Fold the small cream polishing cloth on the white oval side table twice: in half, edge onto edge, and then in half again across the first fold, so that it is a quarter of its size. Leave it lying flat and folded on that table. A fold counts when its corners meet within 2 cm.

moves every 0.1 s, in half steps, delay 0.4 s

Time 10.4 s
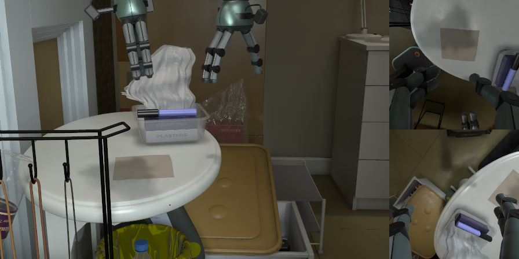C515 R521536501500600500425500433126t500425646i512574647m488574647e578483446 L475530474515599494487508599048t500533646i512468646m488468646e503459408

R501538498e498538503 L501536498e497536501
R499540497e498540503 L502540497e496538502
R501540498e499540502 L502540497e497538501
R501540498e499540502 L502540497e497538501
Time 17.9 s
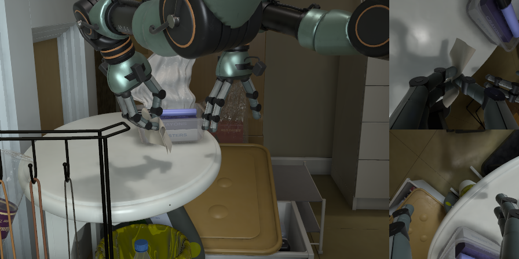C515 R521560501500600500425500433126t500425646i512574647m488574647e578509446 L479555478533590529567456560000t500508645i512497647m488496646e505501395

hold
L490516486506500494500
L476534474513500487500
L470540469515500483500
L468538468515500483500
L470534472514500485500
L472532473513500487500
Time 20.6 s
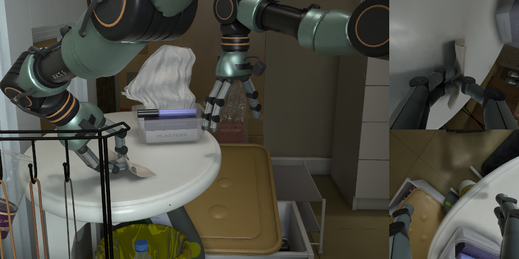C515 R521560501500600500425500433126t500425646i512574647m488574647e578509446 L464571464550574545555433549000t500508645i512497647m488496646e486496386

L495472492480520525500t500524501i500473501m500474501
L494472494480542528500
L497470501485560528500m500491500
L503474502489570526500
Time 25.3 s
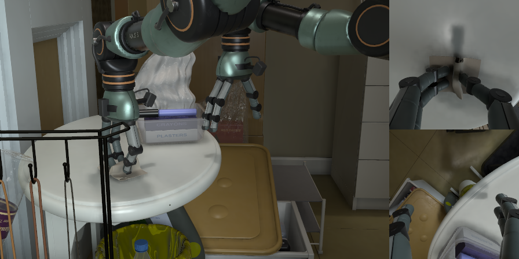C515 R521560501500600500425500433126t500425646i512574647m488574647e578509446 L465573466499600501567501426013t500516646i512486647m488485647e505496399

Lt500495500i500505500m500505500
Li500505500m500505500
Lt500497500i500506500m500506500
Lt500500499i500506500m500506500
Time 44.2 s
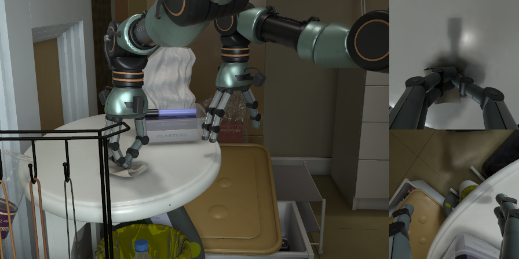C515 R521565501500600500425500433126t500425646i512574647m488574647e578515446 L466574472494600494572509569000t500504643i512495644m488495645e504492407

L503476495496498500500i500499500m500499500
L502484497
L502494497498500499500
hold
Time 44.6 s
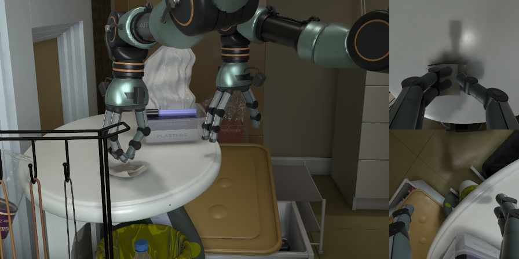C515 R521565501500600500425500433126t500425646i512574647m488574647e578515446 L466568472493600494572509569007t500512645i512488646m488489647e506495406

hold
hold
hold
L504504500502502501500t500498499i500501499m500502499
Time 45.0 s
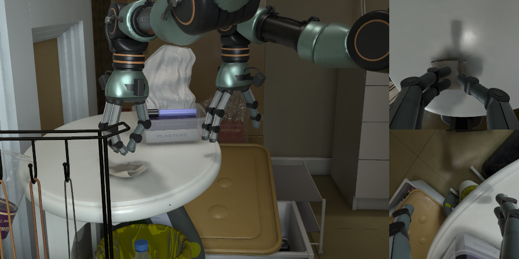C515 R521565501500600500425500433126t500425646i512574647m488574647e578515446 L466566471494599491572510569008t500513645i512488646m488488647e506494406

L507510504502502504500t500495498i500504498m500504498
L507514504502502504500t500499500i500501500m500502500
L505514503t500497499i500502499m500503499
L503514502502502501500t500495498i500504499m500504499
L503514499t500494497i500505498m500505498
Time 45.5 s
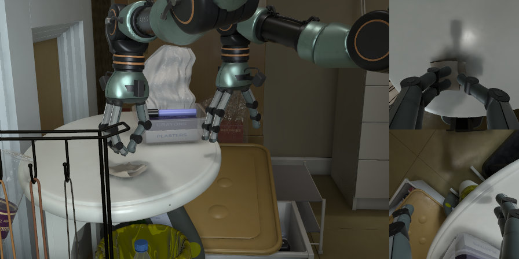C515 R521565501500600500425500433126t500425646i512574647m488574647e578515446 L466567472493599492572510568007t500513645i512488646m488489646e506494406

L502516497502500501500t500502501i500498501m500499501
L502514497t500505503i500497502m500496502
L502512497
L500510496
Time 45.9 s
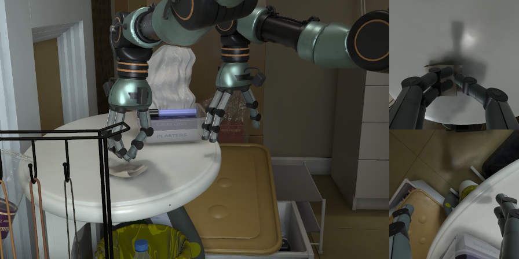C515 R521565501500600500425500433126t500425646i512574647m488574647e578515446 L467570473492599493573511568000t500508643i512491645m488492645e506493407

L500504496
Lt500502501m500498500
Lt500503501
hold
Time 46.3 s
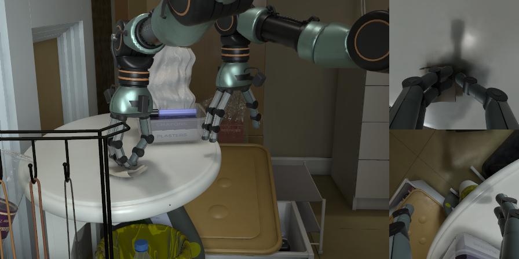C515 R521565501500600500425500433126t500425646i512574647m488574647e578515446 L467573473491599494573511568003t500510645i512489646m488490646e505492408

L501504494t500498501i500504500m500503501
Lt500497501
Li500505500m500504500
Lt500496501i500505500m500505500
Lt500496500i500505500m500505500
Lt500495500i500505500m500505500
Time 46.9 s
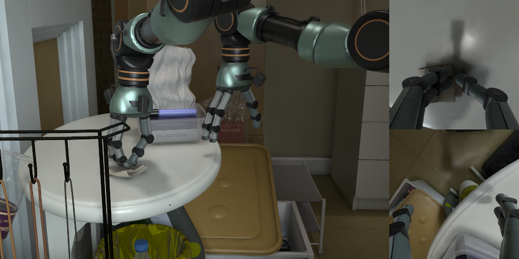C515 R521565501500600500425500433126t500425646i512574647m488574647e578514446 L467573473491599494573511568003t500510645i512490646m488490646e504491408

Lt500496500i500505500m500506500
Lt500498499i500502499m500502499
Lt500494497i500505498m500505498
Lt500490495i500507496m500508496
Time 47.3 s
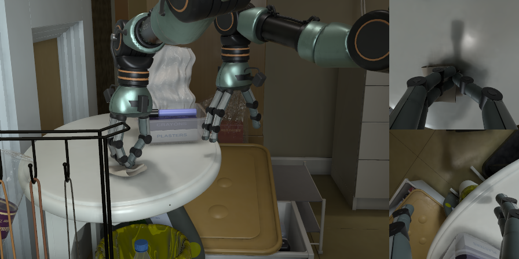C515 R521565501500600500425500433126t500425646i512574647m488574647e578514446 L467573473491599494573511568000t500505646i512495647m488494647e504491408

Li500507497
Lt500491496
hold
hold
hold
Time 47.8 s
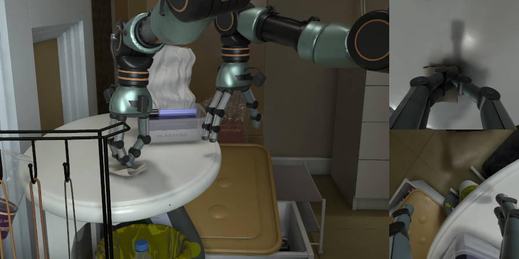C515 R521565501500600500425500433126t500425646i512574647m488574647e578514446 L467573473491599494573511568000t500503645i512498646m488498646e504491408

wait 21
L504498493t500494497i500505498m500505498
L504492493t500501498i500499499m500499499
L503482495t500509500i500492500m500492500
L500474496498500499500t500511501i500489501m500490501
L500470496497500498500i500490501
L499468494497500498500t500506501
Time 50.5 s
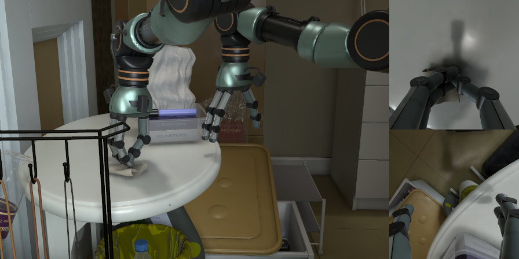C515 R521565501500600500425500433126t500425646i512574647m488574647e578514446 L467573473491599494573511568000t500502645i512498646m488498646e505491408

L500472493
L501478491499500497500
L501486494
hold
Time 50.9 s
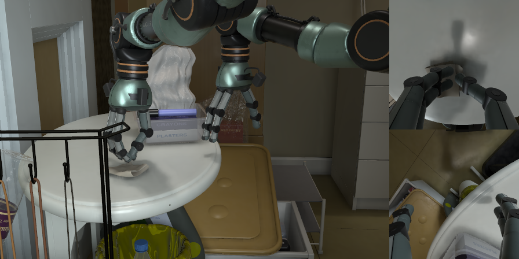C515 R521565501500600500425500433126t500425646i512574647m488574647e578515446 L467569473492599492573511568004t500511645i512490647m488490646e506493407

hold
hold
Li500497499
Li500493502
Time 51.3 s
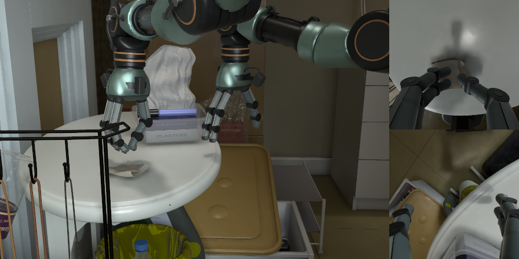C515 R521565501500600500425500433126t500425646i512574647m488574647e578515446 L467565472494599492573510568009t500514646i512487646m488488647e507494406

hold
Li500493502
Li500493502
Li500493502
Li500493501
